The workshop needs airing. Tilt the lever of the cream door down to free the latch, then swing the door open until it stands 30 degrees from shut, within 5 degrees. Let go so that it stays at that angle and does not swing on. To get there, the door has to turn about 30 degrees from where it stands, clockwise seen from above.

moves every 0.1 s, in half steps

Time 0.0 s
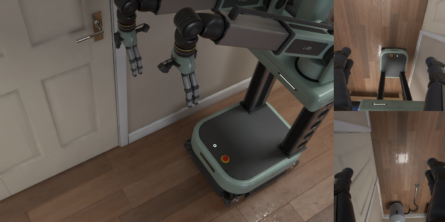C553 R483751498501600500553500415126t500425646i512574647m488574647e503696511 L524721444499600497448502585126t500575645i512426647m488426647e546671455

R500498500t500501500i500499500m500499500 L500498500
R496500507501498503500t500512500i500488500m500488500 L506500500
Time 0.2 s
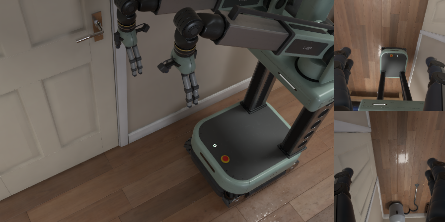C553 R483751498501600500553500415126t500426646i512572647m488572647e503696511 L524721444499600498448502585126t500575645i512426647m488426647e546671455

R488502517504498508500 L516502497
R477506537507494517500t500510499i500490499m500490499 L533508494
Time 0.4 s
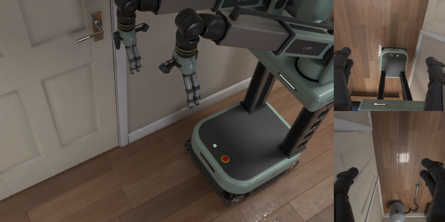C553 R482751499498600502554502416109t500436646i512562647m488562647e504696512 L526722443499600498448502585126t500575645i512426647m488426647e547671455

R465510556510492527500t500507499i500490499m500490499 L554516488
R455512572514488534500t500506500i500489500m500489500 L570522485
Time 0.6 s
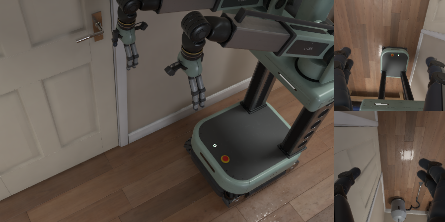C553 R478752505490599505556510418100t500440645i512557646m488557646e505697515 L531723442499600497448502585126t500575645i512426647m488426647e551673454

R449512578517488539500t500506500i500488500m500488500 L581524484
R450512576518486542500t500506500i500488500m500488500 L583524485
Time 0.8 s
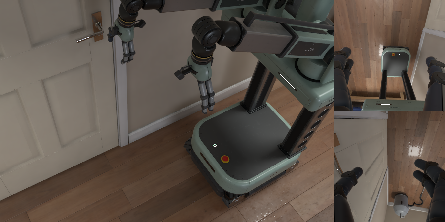C553 R473754512478597509557521421089t500444646i512549647m488549647e507699519 L538726441499600498448501585126t500575645i512426647m488426647e558675453

R453512573518486542500t500507500i500488500m500488500 L585524484
R457514568518486542500t500508500i500488500m500488500 L583526483
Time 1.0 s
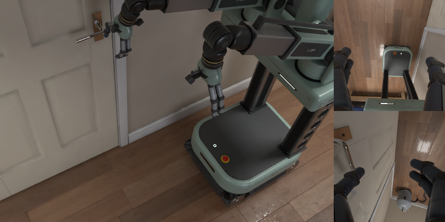C553 R468755519465593513557532425078t500448646i512542647m488542647e511702523 L546728439498600498448501585126t500575645i512426647m488426647e565678452

R459512562518486542500t500509500i500488500m500488500 L584526481
R462512557520488542500t500509500i500495500m500495500 L584526481
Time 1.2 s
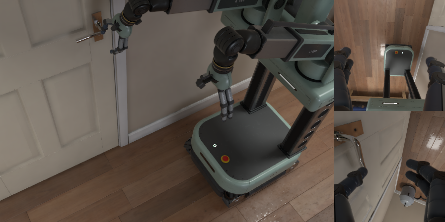C553 R464756524453587516556543429065t500453646i512535647m488535647e514707526 L553730438498600498448501585126t500575645i512426647m488426647e572680452

R466512552518488542500t500509500i500495500m500495500 L583526483
R470516545518486542500t500509500i500496500m500496500 L583526485
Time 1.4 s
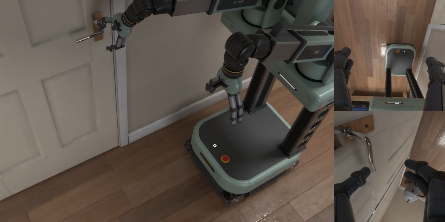C553 R461758529442579519552554434058t500459646i512534647m488534647e518711529 L561733436498600498448501585126t500575645i512426647m488426647e579683451

R472516539518486542500t500503500i500499500m500499500 L583526485
R477516537518486542500t500509499i500491499m500491499 L583526485
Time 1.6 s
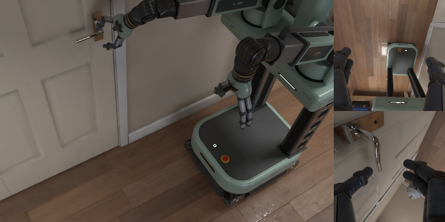C553 R458759533431570521547564440054t500462646i512532647m488532647e521717532 L568735435498600498448501585126t500575645i512426647m488426647e586685450

R481514534518486542500t500505500i500499500m500499500 L583526483
R486512529517488539500t500505500 L577524483
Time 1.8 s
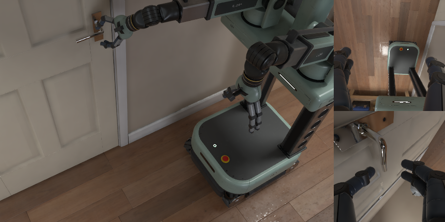C553 R456760536422559521541573445046t500466645i512529646m488529646e525723535 L576738433498600498448501585126t500575645i512426647m488426647e593688450

R489512522515488537500 L570522485
R493510515512490529500i500501500m500501500 L554516488
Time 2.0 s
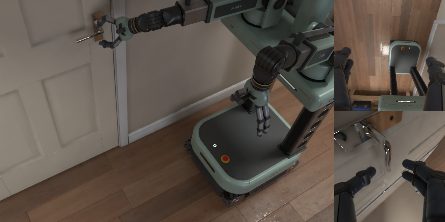C553 R455761538416549521534580450046t500467645i512531647m488531647e528729537 L582740432498600498448501585126t500575645i512426647m488426647e598690449

R498506508508492520500 L539512492
R499502504505496510500 L521506494
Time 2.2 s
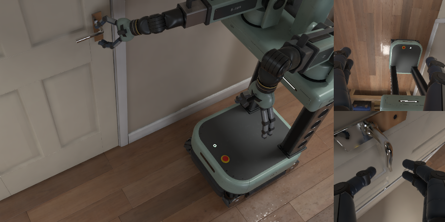C553 R455762539413544520531583453046t500468645i512531647m488531647e530733538 L585741431499600498448501585126t500575645i512426647m488426647e602691449

L509502497
hold
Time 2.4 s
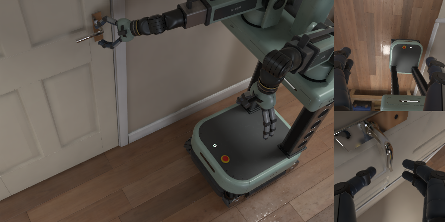C553 R454762539412543520530583454046t500468645i512531647m488531647e531734539 L586741431499600498448501585126t500575645i512426647m488426647e603691448

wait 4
R499496502 L500496500
R499496502499500502500
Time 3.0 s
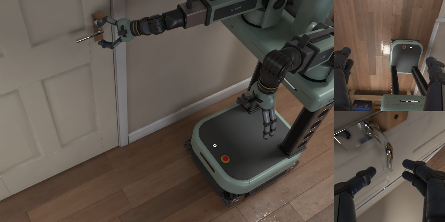C553 R454762539412543520530583453046t500468645i512531647m488531647e531734539 L586741431499600498448502585126t500575645i512426647m488426647e603691448

hold
hold
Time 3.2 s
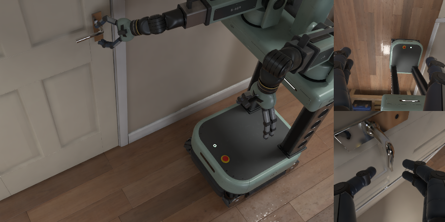C553 R454762539412543520530583453046t500468645i512531647m488531647e531734539 L586741431499600498448502585126t500575645i512426647m488426647e603691448

hold
R490504499499494504500t500505500i500495500m500495500
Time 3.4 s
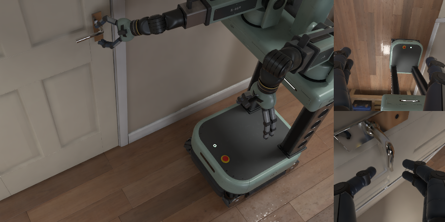C553 R454762539412543520530583453046t500468645i512531647m488531647e531734539 L586741431499600498448502585126t500575645i512426647m488426647e603691448

R477510499496488507500
R456516498494480513500t500505500i500495500m500495500
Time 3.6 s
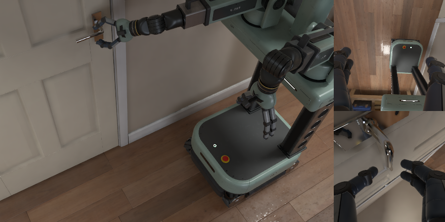C553 R452763538410540515530583453038t500472645i512527647m488527647e530735540 L586741431499600498448502585126t500575645i512426647m488426647e603691448

R444518498491474514500t500505500i500495500m500495500
R444518498491472516500t500505500i500495500m500495500
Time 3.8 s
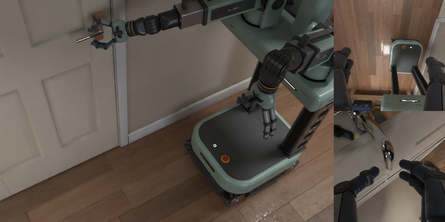C553 R448764538408538509529584454035t500474645i512525647m488525647e527738543 L586741431499600498448502585126t500575645i512426647m488426647e603691448

R452516499491472516500t500505500i500495500m500495500
R465512499494478513500t500505500i500495500m500495500
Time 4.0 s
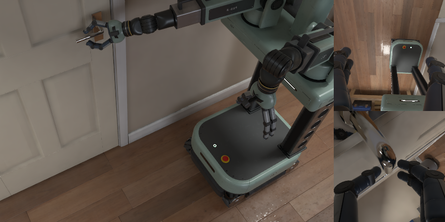C553 R442766538405532498529584454027t500478645i512521647m488521647e524742547 L586741431499600498448502585126t500575645i512426647m488426647e603691448

R477506499496486507500t500505500i500495500m500495500
R489502501497494503500t500505500i500495500m500495500
